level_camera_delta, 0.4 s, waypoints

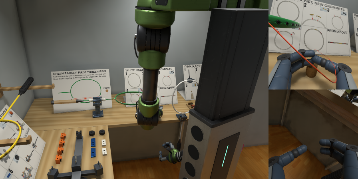R 211 924 1072, -54 22 81, 60 -58 55, 29, tips 0 -23 130, 12 22 131, -12 22 131. L 167 728 1317, -5 4 100, 100 -4 5, 0, tips 0 5 128, 12 -4 130, -12 -5 130. Base. Camera 1561, 1 42 91, 100 -3 0

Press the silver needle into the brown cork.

R500500500500500500501t500500499i500500500m500500499 L499504500t500499499i500502499m500501498 B500500500
